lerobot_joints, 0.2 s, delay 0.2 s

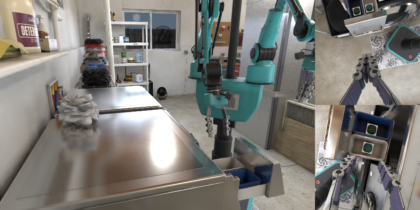R joints -23 50 149 7 73 -23, 585 91 1030, 22 22 -95, 71 -71 0, 58. L joints 31 20 135 15 86 -77, 467 367 1181, 18 -18 -97, -71 -71 0, 0. Torso joints 380. Camera 1401 271 1385, -83 -48 -28, -50 87 0
{"right_j1.pos": -23.2, "right_j2.pos": 50.0, "right_j3.pos": 148.8, "right_j4.pos": 6.8, "right_j5.pos": 73.2, "right_j6.pos": -22.9, "right_grip.pos": 50, "left_j1.pos": 31.3, "left_j2.pos": 19.8, "left_j3.pos": 134.8, "left_j4.pos": 14.7, "left_j5.pos": 86.3, "left_j6.pos": -76.8, "left_grip.pos": 0, "t1.pos": 380.0}

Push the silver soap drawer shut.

{"right_j1.pos": -23.2, "right_j2.pos": 49.1, "right_j3.pos": 148.4, "right_j4.pos": 6.6, "right_j5.pos": 73.2, "right_j6.pos": -22.3, "right_grip.pos": 53, "left_j1.pos": 31.1, "left_j2.pos": 20.0, "left_j3.pos": 135.1, "left_j4.pos": 14.7, "left_j5.pos": 86.3, "left_j6.pos": -76.7, "left_grip.pos": 0, "t1.pos": 380.0}
